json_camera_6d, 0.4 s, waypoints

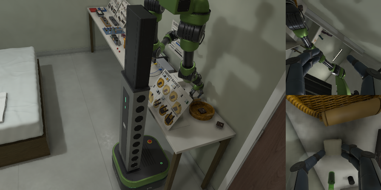R 461 18 1949, -8 78 62, -97 8 -24, 39, tips 0 -29 145, 12 28 147, -12 27 147. L 377 -446 1793, 42 59 -69, 52 -78 -36, 69, tips 0 43 145, 12 -43 147, -12 -43 147. Base. Camera 1208, 8 -78 -62
{"right": {"position": [0.461, 0.018, 1.949], "rotation": [0.234, 0.616, -0.752, -0.968, 0.081, -0.236], "gripper": 0.039, "thumb": [0.000, -0.029, 0.145], "index": [0.012, 0.028, 0.147], "middle": [-0.012, 0.027, 0.147]}, "left": {"position": [0.377, -0.446, 1.793], "rotation": [0.746, 0.207, 0.633, 0.519, -0.777, -0.357], "gripper": 0.069, "thumb": [0.000, 0.043, 0.145], "index": [0.012, -0.043, 0.147], "middle": [-0.012, -0.043, 0.147]}, "base": [0.000, 0.000, 0.000]}

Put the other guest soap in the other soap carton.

{"right": {"position": [0.478, -0.033, 1.864], "rotation": [0.122, 0.634, -0.764, -0.990, 0.021, -0.141], "gripper": 0.024, "thumb": [0.000, -0.017, 0.142], "index": [0.012, 0.018, 0.144], "middle": [-0.012, 0.016, 0.144]}, "left": {"position": [0.377, -0.446, 1.792], "rotation": [0.746, 0.207, 0.634, 0.519, -0.777, -0.357], "gripper": 0.070, "thumb": [0.000, 0.043, 0.145], "index": [0.012, -0.043, 0.147], "middle": [-0.012, -0.043, 0.147]}, "base": [0.000, 0.000, 0.000]}
